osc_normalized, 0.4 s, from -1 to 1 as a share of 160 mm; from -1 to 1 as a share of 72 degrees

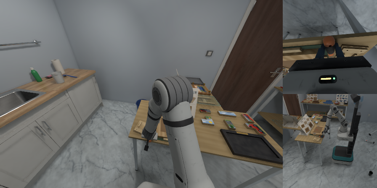R 457 177 820, 42 -2 -91, 4 100 0, 33. Base. Camera 11 166 1531, 82 15 -55, 18 -98 0

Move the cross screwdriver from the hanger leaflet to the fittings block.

[0.000, 0.000, 0.000, 0.000, 0.000, 0.000, 0.13, 0.000, 0.000, 0.000]
